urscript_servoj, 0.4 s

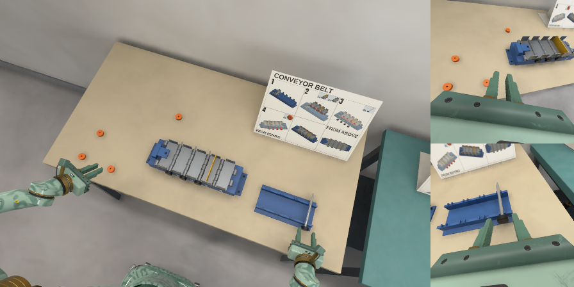R joints 64 80 -89 94 20 -16 -102, 541 -507 65, 81 0 -58, 0 -100 0, 42. L joints 114 81 -125 132 50 -43 -113, 481 292 177, 72 -26 -64, -34 -94 0, 15. Torso joints 350. Base. Camera 326 -229 1219, 35 13 -93, 34 -94 0
servoj([1.1095, 1.4048, -1.5530, 1.6347, 0.3480, -0.2761, -1.7772]) # right
rq_move(158) # right
servoj([1.9946, 1.4115, -2.1771, 2.3021, 0.8783, -0.7547, -1.9644]) # left
rq_move(219) # left
set_torso([0.350])
set_base([0.000, 0.000, 0.0000])

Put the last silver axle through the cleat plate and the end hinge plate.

servoj([1.0154, 1.3370, -1.4835, 1.5640, 0.2224, -0.2808, -1.6716]) # right
servoj([1.9943, 1.4100, -2.1771, 2.3007, 0.8785, -0.7541, -1.9641]) # left
set_base([0.000, 0.000, 0.0001])
